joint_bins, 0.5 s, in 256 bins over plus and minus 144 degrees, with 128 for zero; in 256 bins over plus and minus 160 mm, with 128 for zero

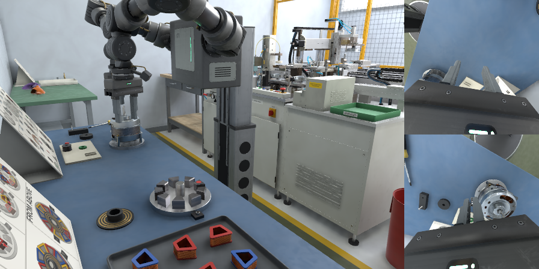R joints 110 10 -108 123 -67 9 160, 402 -78 162, 1 0 -100, -67 74 0, 8. L joints 114 40 -114 126 -73 9 110, 440 270 174, 1 0 -100, 89 46 1, 50. Torso joints 794. Base. Camera 596 1175 390, -40 -87 -30, -91 42 -1

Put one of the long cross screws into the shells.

128 122 129 129 129 127 128 0 128 128 128 128 128 128 128 115 128 128 128 128
